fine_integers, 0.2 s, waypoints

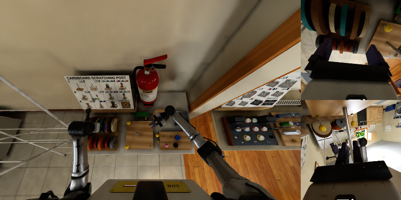R 307 -13 112, -55 77 -34, -81 -58 -1, 14. L 288 347 189, 14 1 -99, 1 -100 0, 94. Base. Head 0 69. Camera 216 0 873, 36 0 -93, 0 -100 0
30713,-1281,11197,-19705,9979,13728,1399,28756,34711,18944,-31283,-217,-2191,9400,0,0,0,14,12014

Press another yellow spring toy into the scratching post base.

29837,-2579,10960,-21297,8749,13665,1399,28727,34704,18920,-31282,-217,-2188,9400,1,1,2,16,12014
